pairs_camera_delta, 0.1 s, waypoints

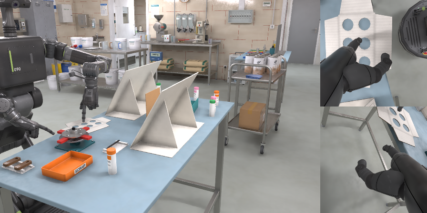R -616 168 1358, 1 96 30, 95 -10 30, 9, tips 61 67 99, 26 143 97, 5 40 64, -10 38 59, -21 37 55. L -371 7 1517, 1 55 84, 12 -83 54, 12, tips 61 -67 99, 23 -148 92, 5 -40 64, -9 -38 58, -21 -38 55. Base. Camera 1380, -1 -95 -30

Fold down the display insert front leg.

R: position x=+0 y=+0 z=+0 grip=+1 thumb thumb_x=+0 thumb_y=+0 thumb_z=+1 index index_x=+0 index_y=+0 index_z=+0 middle middle_x=+0 middle_y=+0 middle_z=+0 ring ring_x=+0 ring_y=+0 ring_z=+0 little little_x=+0 little_y=+0 little_z=+0 | L: position x=+5 y=+7 z=-16 rotation rx=-1.1 ry=-0.3 rz=-0.4 grip=-1 thumb thumb_x=+0 thumb_y=+0 thumb_z=+0 index index_x=+3 index_y=+4 index_z=+5 middle middle_x=+0 middle_y=+0 middle_z=+0 ring ring_x=+0 ring_y=+0 ring_z=+0 little little_x=+0 little_y=+0 little_z=+0 | base forward=+0 left=-1 turn_left=+0.0
